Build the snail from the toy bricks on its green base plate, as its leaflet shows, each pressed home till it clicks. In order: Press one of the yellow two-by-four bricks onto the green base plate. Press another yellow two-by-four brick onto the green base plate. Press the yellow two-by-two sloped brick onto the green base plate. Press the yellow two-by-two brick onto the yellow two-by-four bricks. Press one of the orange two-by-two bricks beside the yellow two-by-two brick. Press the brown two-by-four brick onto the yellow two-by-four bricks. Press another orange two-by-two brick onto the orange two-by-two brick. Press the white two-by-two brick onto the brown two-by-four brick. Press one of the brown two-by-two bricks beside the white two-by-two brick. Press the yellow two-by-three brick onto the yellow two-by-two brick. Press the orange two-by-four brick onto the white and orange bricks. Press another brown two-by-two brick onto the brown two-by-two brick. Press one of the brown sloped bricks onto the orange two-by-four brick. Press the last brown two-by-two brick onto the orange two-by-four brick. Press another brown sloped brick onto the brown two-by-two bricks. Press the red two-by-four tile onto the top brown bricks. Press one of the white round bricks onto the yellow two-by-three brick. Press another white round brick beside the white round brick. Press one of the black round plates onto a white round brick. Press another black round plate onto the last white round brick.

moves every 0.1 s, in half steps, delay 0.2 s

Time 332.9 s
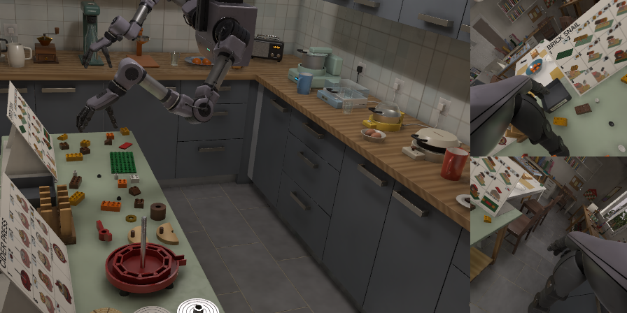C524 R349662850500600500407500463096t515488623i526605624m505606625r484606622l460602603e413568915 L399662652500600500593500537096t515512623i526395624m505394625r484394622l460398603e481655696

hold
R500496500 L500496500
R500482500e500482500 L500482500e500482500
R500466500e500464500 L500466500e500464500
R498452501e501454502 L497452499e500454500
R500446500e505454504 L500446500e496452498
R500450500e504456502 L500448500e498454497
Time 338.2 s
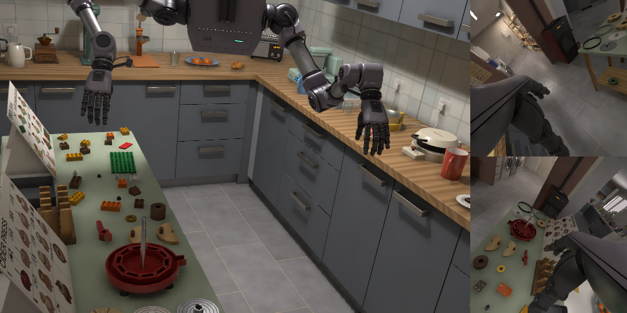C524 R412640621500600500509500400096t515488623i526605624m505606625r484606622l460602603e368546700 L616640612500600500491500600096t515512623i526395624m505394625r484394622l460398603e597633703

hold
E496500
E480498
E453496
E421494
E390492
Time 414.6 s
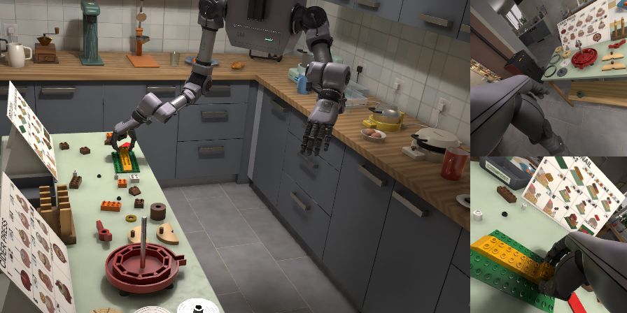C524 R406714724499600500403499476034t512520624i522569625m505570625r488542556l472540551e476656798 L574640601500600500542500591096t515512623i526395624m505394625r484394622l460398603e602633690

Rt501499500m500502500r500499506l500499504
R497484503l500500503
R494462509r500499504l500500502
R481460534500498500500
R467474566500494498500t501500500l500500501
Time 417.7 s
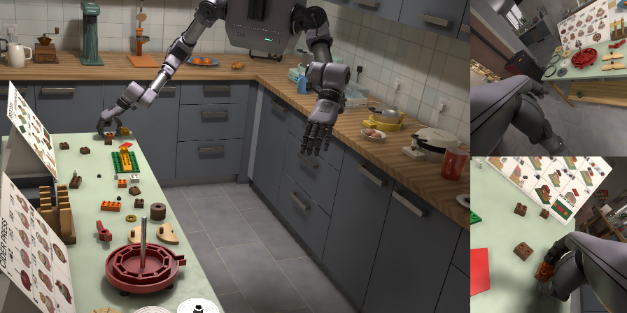C524 R381719773500600500407500463043t515518624i523576626m505576626r489540567l473538559e448634841 L574640601500600500542500591096t515512623i526395624m505394625r484394622l460398603e602633690

Rt500504500m500494499
R500502500t500505500i500496500m500494500
Rt500505500i499494500m500495500
Rt500504500i499494500m500495500
Rt500504500m500495500
Rt500501500i499494500m500495500
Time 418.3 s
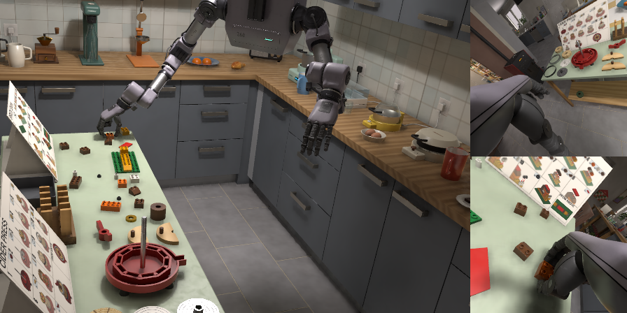C524 R381719773500600500407500463033t515522624i523571625m505570625r489540567l473538559e449634840 L574640601500600500542500591096t515512623i526395624m505394625r484394622l460398603e602633690

Rt500507499i500495499m500497499r500500499
Rt502523493i499488496m500490495r500500497l500500498
R500496500t504538485i499482493m500484492
R500474498t505542481i498480492m500482491r500500497l500500497
R502448492t505541482i498479492m500481492r500500497
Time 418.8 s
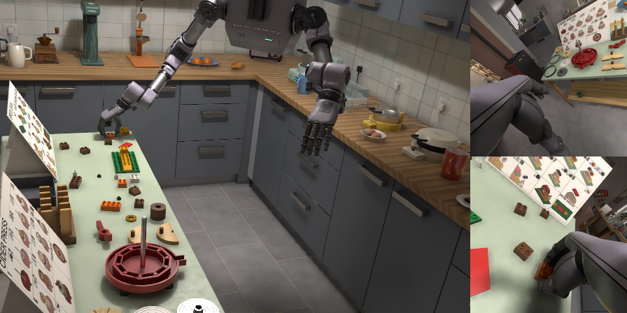C524 R381719773500600500407500463027t515524625i522566626m505566625r489540566l473538559e449634840 L574640601500600500542500591096t515512623i526395624m505394625r484394622l460398603e602633690

R513432474500502500500r500500497l500500498
R525432453i498478492r500500497l500500498
R537452427500504500500m500480491r500500497l500500498
R541474413
R547494405500502498500r500501497l500501498
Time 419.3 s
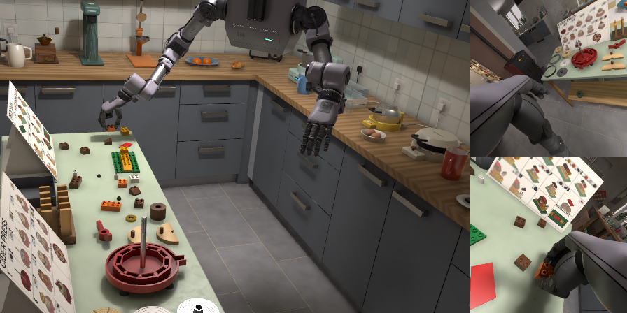C524 R383707768500600500407500464025t514526624i522566625m505566625r489540561l473538555e444628844 L574640601500600500542500591096t515512623i526395624m505394625r484394622l460398603e602633690

R544500408500502498500
R547502407500504500500
R546502409r500501499l500501498
R546500409500502500500
R546498411500502500500
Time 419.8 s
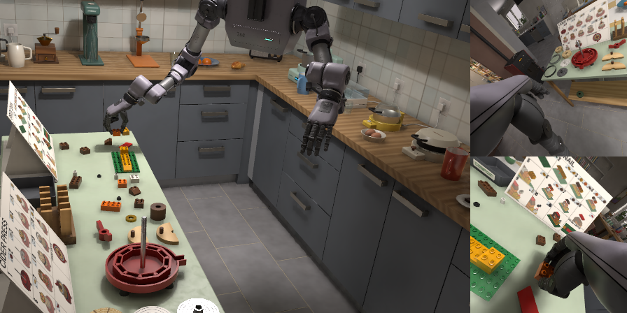C524 R395704745500600500406500467025t514526624i522566625m505566625r488541557l473539553e459647824 L574640601500600500542500591096t515512623i526395624m505394625r484394622l460398603e602633690

R545498414500502500500t506540482r500501499l500501499
R538502425500502500500
R529506441500502500500
R521510460
R511510482
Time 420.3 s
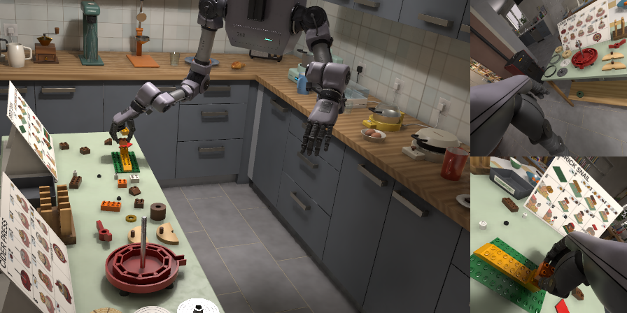C524 R406704722500600500405500469025t514526624i522566625m505566625r488543556l472540551e474656799 L574640601500600500542500591096t515512623i526395624m505394625r484394622l460398603e602633690

R503508495
R500508500
hold
hold
hold
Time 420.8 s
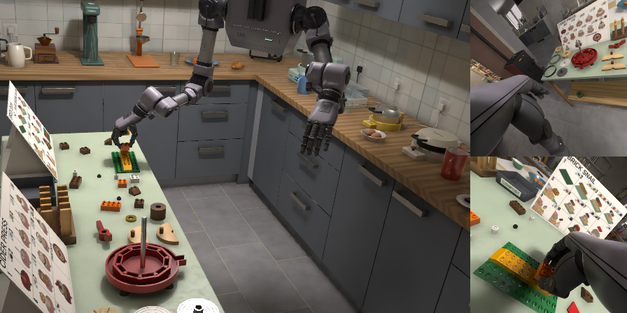C524 R409706717500600501405500469025t514526624i522566625m505566625r488543556l472540551e477657793 L574640601500600500542500591096t515512623i526395624m505394625r484394622l460398603e602633690

R502510499500504500500
R502520499500506500500
R502524499
R498522500
R498518501
R498512501
